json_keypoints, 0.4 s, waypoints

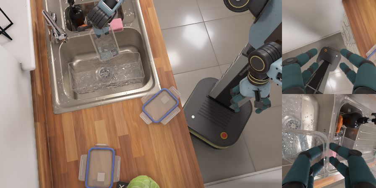R 249 -710 1014, -24 -36 -90, -50 -75 43, 0, tips 18 -6 131, 19 7 130, -19 7 130, -19 -6 131. L 292 -35 1163, 22 27 -94, 42 -89 -16, 49, tips 19 32 130, 19 -33 131, -19 -33 131, -19 33 131. Camera 681 -208 1972, -27 -17 -95, -54 84 0
{"right": {"points": [278.1, -666.6, 1122.6, 253.7, -702.0, 1010.1, 243.7, -717.0, 1018.8], "thumb": [18.4, -5.8, 130.5], "index": [18.6, 7.1, 129.9], "middle": [-18.6, 6.7, 130.4], "ring": [-18.6, -6.3, 130.7]}, "left": {"points": [265.6, -66.6, 1276.2, 306.1, -65.6, 1158.0, 277.0, -3.7, 1168.8], "thumb": [18.6, 32.4, 130.4], "index": [18.6, -33.0, 130.9], "middle": [-18.6, -32.5, 130.6], "ring": [-18.6, 33.4, 130.6]}}

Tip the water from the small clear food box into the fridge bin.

{"right": {"points": [290.3, -647.9, 1109.9, 258.7, -695.8, 1004.0, 249.6, -709.8, 1014.9], "thumb": [18.4, 18.4, 115.1], "index": [18.6, -25.8, 105.7], "middle": [-18.6, -25.3, 108.4], "ring": [-18.6, 29.5, 101.8]}, "left": {"points": [265.7, -65.7, 1276.9, 306.0, -65.8, 1158.6, 276.6, -3.3, 1169.1], "thumb": [18.6, 32.5, 130.4], "index": [18.6, -33.3, 131.0], "middle": [-18.6, -32.2, 130.7], "ring": [-18.6, 33.8, 130.5]}}
